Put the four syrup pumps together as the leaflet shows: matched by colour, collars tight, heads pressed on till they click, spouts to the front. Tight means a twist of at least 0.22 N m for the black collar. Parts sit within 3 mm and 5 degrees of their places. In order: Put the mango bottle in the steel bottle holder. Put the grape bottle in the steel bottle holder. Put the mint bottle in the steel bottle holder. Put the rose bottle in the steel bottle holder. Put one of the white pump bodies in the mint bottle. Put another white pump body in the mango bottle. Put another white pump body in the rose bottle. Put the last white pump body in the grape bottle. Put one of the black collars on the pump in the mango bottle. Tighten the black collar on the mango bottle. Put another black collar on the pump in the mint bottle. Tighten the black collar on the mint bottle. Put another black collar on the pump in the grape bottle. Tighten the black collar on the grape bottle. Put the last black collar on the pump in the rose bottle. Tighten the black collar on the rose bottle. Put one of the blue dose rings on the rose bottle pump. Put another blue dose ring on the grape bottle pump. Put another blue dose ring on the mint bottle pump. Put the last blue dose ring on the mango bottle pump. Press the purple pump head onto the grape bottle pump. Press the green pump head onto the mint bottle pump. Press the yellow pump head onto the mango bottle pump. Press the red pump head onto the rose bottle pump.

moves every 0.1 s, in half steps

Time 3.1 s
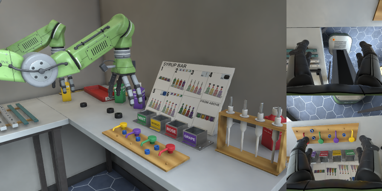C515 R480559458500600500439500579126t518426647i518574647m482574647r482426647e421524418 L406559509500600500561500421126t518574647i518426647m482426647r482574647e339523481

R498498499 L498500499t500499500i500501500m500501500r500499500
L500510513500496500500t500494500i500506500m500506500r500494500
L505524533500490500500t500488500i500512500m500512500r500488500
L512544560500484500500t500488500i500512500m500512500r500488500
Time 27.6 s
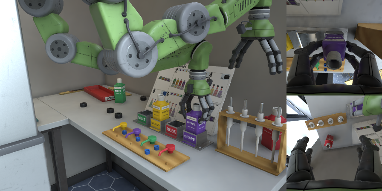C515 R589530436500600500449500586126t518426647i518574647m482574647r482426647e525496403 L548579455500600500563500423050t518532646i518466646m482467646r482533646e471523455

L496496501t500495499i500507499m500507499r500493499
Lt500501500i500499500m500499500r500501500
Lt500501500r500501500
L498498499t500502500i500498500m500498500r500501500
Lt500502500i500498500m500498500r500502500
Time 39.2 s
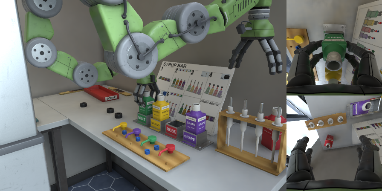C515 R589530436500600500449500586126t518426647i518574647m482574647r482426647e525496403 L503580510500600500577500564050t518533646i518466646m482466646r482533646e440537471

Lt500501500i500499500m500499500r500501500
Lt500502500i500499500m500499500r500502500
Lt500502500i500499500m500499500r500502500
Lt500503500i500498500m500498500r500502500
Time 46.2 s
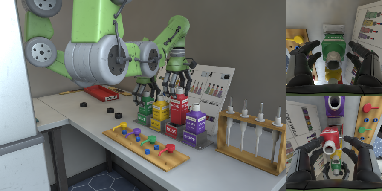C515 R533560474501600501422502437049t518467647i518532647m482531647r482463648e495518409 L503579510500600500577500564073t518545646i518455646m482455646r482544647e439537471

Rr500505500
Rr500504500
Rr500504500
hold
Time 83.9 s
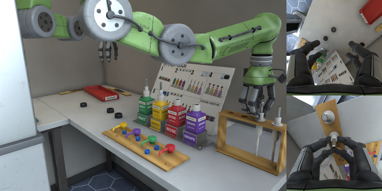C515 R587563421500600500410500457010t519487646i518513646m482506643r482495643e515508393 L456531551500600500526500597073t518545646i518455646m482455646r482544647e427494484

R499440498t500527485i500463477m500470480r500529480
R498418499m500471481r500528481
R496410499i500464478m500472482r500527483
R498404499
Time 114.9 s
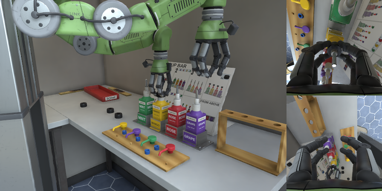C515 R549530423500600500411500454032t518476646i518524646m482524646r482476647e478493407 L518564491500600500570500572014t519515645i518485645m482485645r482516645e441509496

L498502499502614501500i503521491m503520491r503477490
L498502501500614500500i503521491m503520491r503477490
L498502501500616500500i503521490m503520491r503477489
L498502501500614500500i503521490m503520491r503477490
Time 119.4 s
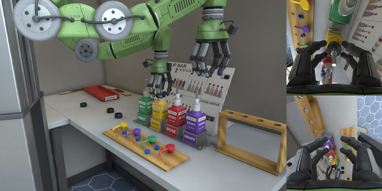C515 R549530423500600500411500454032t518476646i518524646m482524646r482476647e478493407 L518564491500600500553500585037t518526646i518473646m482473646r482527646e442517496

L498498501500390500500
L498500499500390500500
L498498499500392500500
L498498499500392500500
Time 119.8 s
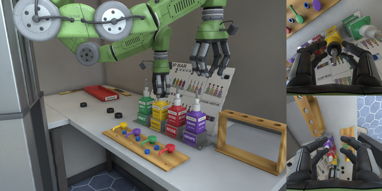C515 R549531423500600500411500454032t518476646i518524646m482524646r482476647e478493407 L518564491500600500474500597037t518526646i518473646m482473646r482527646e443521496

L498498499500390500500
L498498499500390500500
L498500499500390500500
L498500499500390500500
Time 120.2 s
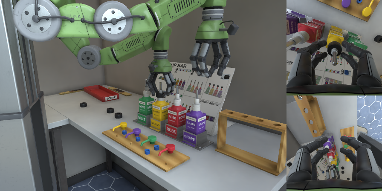C515 R549530423500600500411500454032t518476646i518524646m482524646r482476647e478493407 L518564491500600500411500546037t518526646i518473646m482473646r482527646e444524496

L498498499500390500500
L498498501500392500500e504504499
L498498501500390500500
L498498499500408500500
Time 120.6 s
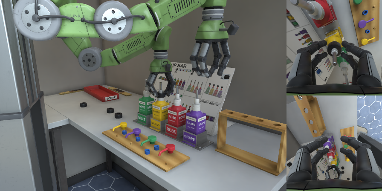C515 R549531423500600500411500454032t518476646i518524646m482524646r482476647e478493407 L518564491500600500406500465037t518526646i518473646m482473646r482527646e445526496

L498498499500450500500
L498498499
hold
hold
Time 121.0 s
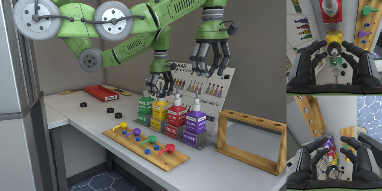C515 R549531423500600500411500454032t518476646i518524646m482524646r482476647e478493407 L518564491500600500416500445037t518526646i518473646m482473646r482527646e445527496

L498500499500504500500t500496500i500504500m500504500r500496500
L498500499500506500500t500491500i500510500m500510500r500490500
L498500501500508500500t500497500i500505499m500505499r500495499
L498500501500516500500t500488496i500519494m500518494r500482494
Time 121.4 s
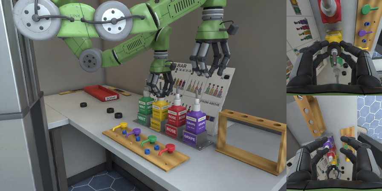C515 R549531423500600500411500454032t518476646i518524646m482524646r482476647e478493407 L518564491500600500414500449024t518520646i518480646m482479646r482521646e445527496

L498502499500552500500t500498500i500503500m500502500r500497500
L498502499500592500500t500495498i500507498m500507498r500493498
L498502499500608500500t500486494i500520491m500520492r500479491
L498504499500612500500t500475488i500535481m500534482r500464481
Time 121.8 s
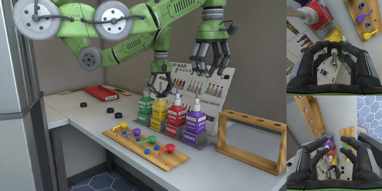C515 R549530423500600500411500454032t518476646i518524646m482524646r482476647e478493407 L518565491499600500400499504018t519517645i518483645m482484645r482517645e445525496

L498502499498612499500t500475487i500535479m500534480r500464479
L498500499498612499500t499476488i500534480m500533481
L498500499500612500500t499478489i500533481m500532482r500466481
L498500499500612500500i500533482m500531483r500467482
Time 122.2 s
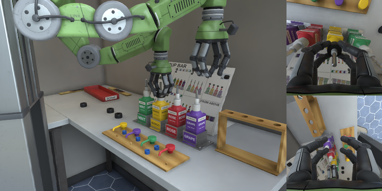C515 R549531423500600500411500454032t518476646i518524646m482524646r482476647e478493407 L518565491500600500437500577014t520515644i518485644m482485644r482516645e444522496

L498500499500612500500t498479490i500532482
L498500499500612500500
L498500499500612500500t498480490i500531483m500530484r500468483
L498500501500612500500
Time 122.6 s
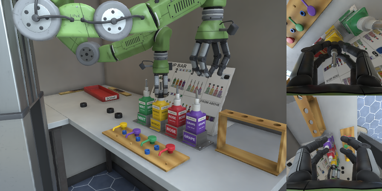C515 R549530423500600500411500454032t518476646i518524646m482524646r482476647e478493407 L518565491500600500516500599015t519515644i518484644m482485644r482516645e443519496

L498500499500612500500r500469483
L498500499500612500500
L498500499500610500500
L498500501500610500500
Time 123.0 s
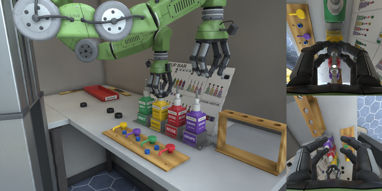C515 R549531423500600500411500454032t518476646i518524646m482524646r482476647e478493407 L518565491499600500584500554015t519515644i518484644m482485644r482516645e442516496

L500500500500612500500
L500500500500612500500
L498500499498612499500
L498500501499612498500
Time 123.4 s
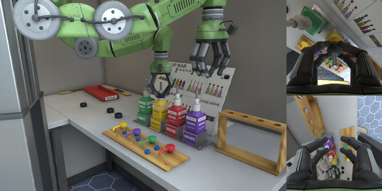C515 R549530423500600500411500454032t518476646i518524646m482524646r482476647e478493407 L518565491499600500596501473015t519515644i518484644m482485644r482516645e442513496

L498500499501610498500
L498500499500610500500
L500500500500612500500
L500500500498612499500
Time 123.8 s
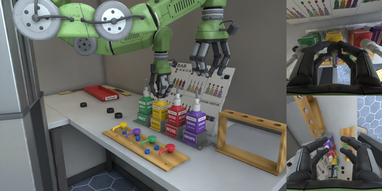C515 R549530423500600500411500454032t518476646i518524646m482524646r482476647e478493407 L518565491499600500544501410015t519515644i518484644m482485644r482516645e441509496

L498500499498612499500
L498500499501612498500
L498502499501612498500
L498500499498604499500
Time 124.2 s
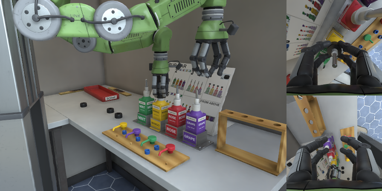C515 R549531423500600500411500454032t518476646i518524646m482524646r482476647e478493407 L518565491500600501472501404015t519515644i518485645m482485644r482516645e441506496

L498500499498564499500
L500500500500524500500
hold
L498500499
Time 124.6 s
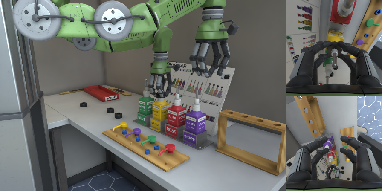C515 R549531423500600500411500454032t518476646i518524646m482524646r482476647e478493407 L518565491500600500437500423015t519515644i518485644m482485644r482516645e441505496

Lt499485494i501524489m501523489r501475489
L498500499498496499500t500495498i500509497m500508497r500491497
L498500499500494500500t500501500i500499500m500499500r500501500
L498500499500492500500t500501500i500499500m500499500r500501500
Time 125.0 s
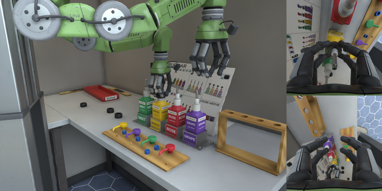C515 R549530423500600500411500454032t518476646i518524646m482524646r482476647e478493407 L518565491500600500439500421018t520517645i518483645m482483645r482518645e441505496

L498500499500488500500t500501500i500499500m500499500r500501500
L498500499501478498500t500502500i500498500m500498500r500501500
L498500499501464498500t499505500i500494500m500494500r500505500
L498500499500430500500t499508501i500492501m500492501r500508501
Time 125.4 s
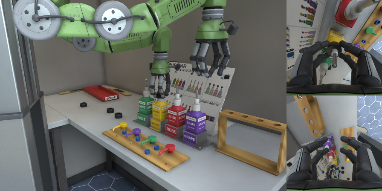C515 R549531423500600500411500454032t518476646i518524646m482524646r482476647e478493407 L518565491500600500459500409025t519521645i518479645m482480645r482520645e441506496

L500498500500400500500t499507501i500491501m500492501r500509501
L498498499500386500500t500504501i500495501m500495501r500506501
L498498501500382500500i500498501m500498501r500502501
L498498501500382500500
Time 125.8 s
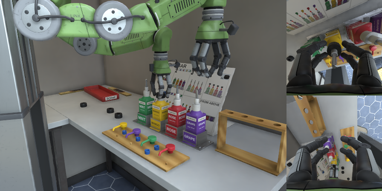C515 R549531423500600500411500454032t518476646i518524646m482524646r482476647e478493407 L518565491500600500542500409037t519526646i518473646m482473646r482527647e441510496

L498498499500382500500
L498498499500384500500
L500498500502384501500
L498500499502382501500
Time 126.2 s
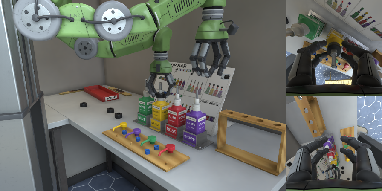C515 R549530423500600500411500454032t518476646i518524646m482524646r482476647e478493407 L518565491500600500597500475037t519526646i518473647m482474646r482527647e442514496

L498498499500382500500
L498498499500382500500
L498498499500382500500
L498500499500384500500
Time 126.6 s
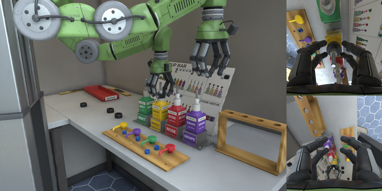C515 R549530423500600500411500454032t518476646i518524646m482524646r482476647e478493407 L518565491500600500580500560037t519526646i518473647m482474646r482527647e442518496

L498500501502384501500
L498498499500382500500
L498498499500382500500
L498498499500382500500
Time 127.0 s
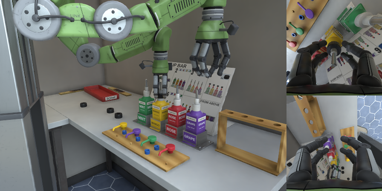C515 R549531423500600500411500454032t518476646i518524646m482524646r482476647e478493407 L518565491500600500504500600037t519526646i518473647m482474646r482527647e443521496

L498498499500382500500
L498500499500384500500
L498500499500384500500
L498498499500384500500
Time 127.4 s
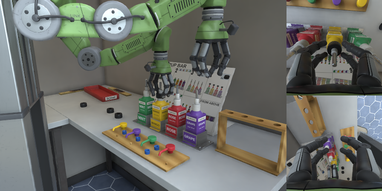C515 R549531423500600500411500454032t518476646i518524646m482524646r482476647e478493407 L518565491500600500426500567037t519526646i518473647m482474646r482527647e444525496

L498498499500382500500
L498498501500382500500e506504502
L498498501500384500500e504498501
L498500499500384500500
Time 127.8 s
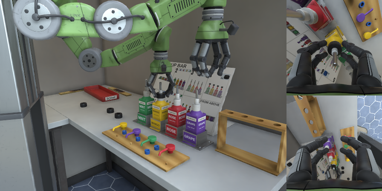C515 R549531423500600500411500454032t518476646i518524646m482524646r482476647e478493407 L518565491500600500401500484037t519526646i518473647m482474646r482527647e445526496

L498500499500390500500
L498498499500432500500
L498498499500476500500
hold
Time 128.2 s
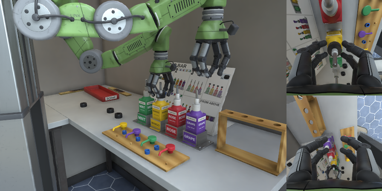C515 R549531423500600500411500454032t518476646i518524646m482524646r482476647e478493407 L518565491499600500416500445037t519526646i518473647m482474646r482527647e445528496

hold
L498500501501504498500t500495500i500506500m500505500r500494500
L498500501500506500500t500490500i500510500m500510500
L498500499500508500500t500494500i500505500m500505500
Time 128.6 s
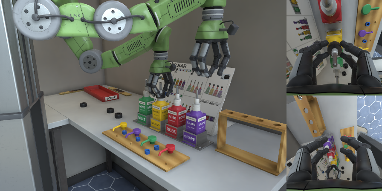C515 R549531423500600500411500454032t518476646i518524646m482524646r482476647e478493407 L518565491500600500415500447028t519522646i518477647m482477647r482523647e445528496

L498500499500516500500t500496500i500505500m500505500r500494500
L498502499500552500500t500496499i500507498m500506498r500493498
L498502499500590500500t500487495i500520492m500520492r500480492
L498502499500608500500t500481491i500528486m500528486r500472486
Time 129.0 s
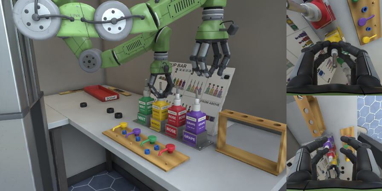C515 R549531423500600500411500454032t518476646i518524646m482524646r482476647e478493407 L518565491500600500400500493016t519516645i518484646m482484645r482518646e445527496

L498502501500612500500t499482491r500472486
L498500501500612500500t499482492i500526487
L498500499498612499500i500527487m500526487r500472486
L498500499498612499500
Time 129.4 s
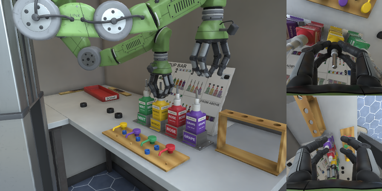C515 R549531423500600500411500454032t518476646i518524646m482524646r482476647e478493407 L518566491500600500422500562014t519515645i518485645m482485645r482517645e444525496

L498500499500612500500i500526487m500526488r500473487
L498498499500612500500m500525488
L498500499500612500500
L498500501501612498500t499483493i500525488r500474488
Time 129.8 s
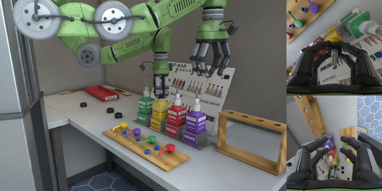C515 R549531423500600500411500454032t518476646i518524646m482524646r482476647e478493407 L518566491500600500506500600014t519515645i518485645m482485645r482517645e443522496

L498498499501610498500
L498500499500610500500t499484493i500524488m500524489
L500500500500612500500i500524489r500475489
L499500502500612500500t499485493i500523489m500522490r500476489
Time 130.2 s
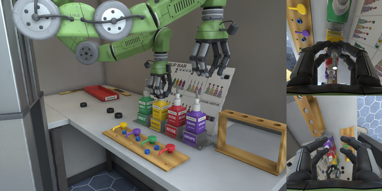C515 R549530423500600500411500454032t518476646i518524646m482524646r482476647e478493407 L518566491500600500571500571014t519515645i518485645m482485645r482517645e443519496

L498500499500612500500
L498500499500612500500i500522490r500477490
L498500499498612499500
L498500499498612499500
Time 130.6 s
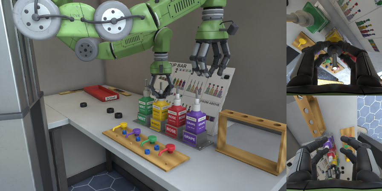C515 R549531423500600500411500454032t518476646i518524646m482524646r482476647e478493407 L518566491499600500599501483014t519515645i518485645m482485645r482517645e442516496

L498500499501612498500
L498500499501612498500
L498500499500612500500
L498500499500612500500
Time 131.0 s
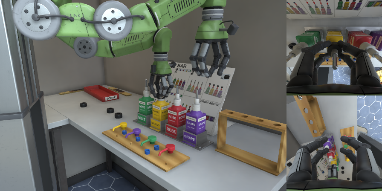C515 R549530423500600500411500454032t518476646i518524646m482524646r482476647e478493407 L518566491500600500553500415014t519515645i518485645m482485645r482517645e441512496

L498500499500612500500m501521491
L498500499498612499500
L498500499498612499500
L498500501500612500500
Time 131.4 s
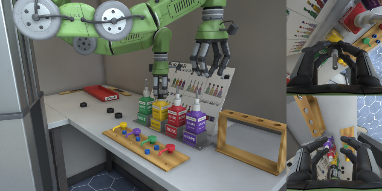C515 R549531423500600500411500454032t518476646i518524646m482524646r482476647e478493407 L518566491500600500471500404014t519515645i518485645m482485645r482517645e441509496

L498500499500604500500
L498500499500564500500
L498500499500522500500
Lt499488495i501518493m501517493r501481492
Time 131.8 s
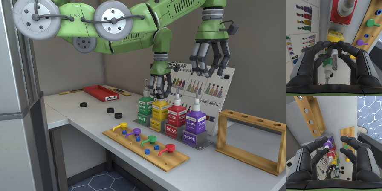C515 R549531423500600500411500454032t518476646i518524646m482524646r482476647e478493407 L518566491500600500437500422015t519515645i518484645m482485645r482517645e441507496

Lt499491497i501514495m501514495r501485495
Lt499493497i501511496m501510496r501489496
L498498499500498500500t500497499i500504499m500504499r500496499
L498498499500494500500t500500499i500500499m500500499r500500499
L498500499500492500500t500501500i500499500m500499500r500501500
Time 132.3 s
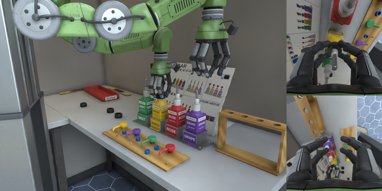C515 R549531423500600500411500454032t518476646i518524646m482524646r482476647e478493407 L518566491500600500439500421018t520517645i518483646m482483645r482519646e441507496

L498498499500490500500t500501500i500499500m500499500r500501500
Re502502501 L498498499500480500500t500502500i500498500m500498500r500502500e500492500
L498498499501462498500t500506500i500494500m500494500r500506500
L498498499501432498500t499508500i500491500m500492500r500508500
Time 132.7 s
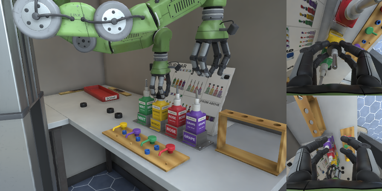C515 R549530423500600500411500454032t518476646i518524646m482524646r482476647e478493407 L518566491500600500459500409025t520521645i518479646m482479646r482522646e441506496

L498498501500402500500t499507501i500492501m500492501
L498498501500390500500i500495501m500496501r500503501
L498500499500388500500i500499501
L501498498500386500500
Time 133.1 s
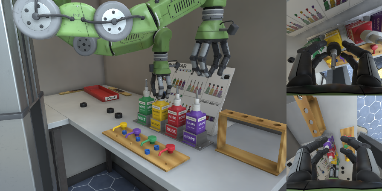C515 R549531423500600500411500454032t518476646i518524646m482524646r482476647e478493407 L518566491500600500539500408037t519527646i518473647m482474646r482527647e441510496

L498498499500386500500
L498498501500386500500
L498498501500386500500
L498498499502386501500
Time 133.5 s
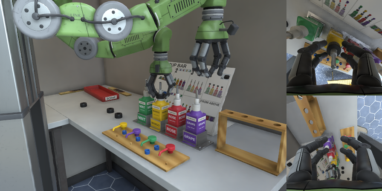C515 R549530423500600500411500454032t518476646i518524646m482524646r482476647e478493407 L518566492500600500595500470036t519527646i518474647m482474646r482527647e441514496

L498500499502388501500
L498498499500388500500
L498498499500386500500
L498498499500386500500
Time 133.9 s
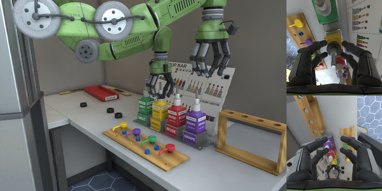C515 R549531423500600500411500454032t518476646i518524646m482524646r482476647e478493407 L518566491500600500585500552036t519527646i518474647m482474646r482527647e442517496

L498500499500396500500
L498500499500434500500
L498498499500476500500
hold
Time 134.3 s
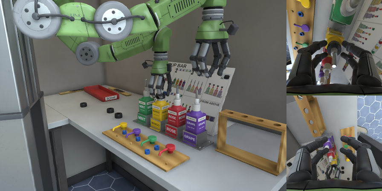C515 R549531423500600500411500454032t518476646i518524646m482524646r482476647e478493407 L518565491500600500558500581036t519527646i518474647m482474646r482527647e442520496

hold
L498500499500504500500t500498500i500503500m500502500r500497500
L498500499500506500500t500492500i500505500m500508500r500495500
L498500499500508500500t500490500i500505500m500505500r500495500
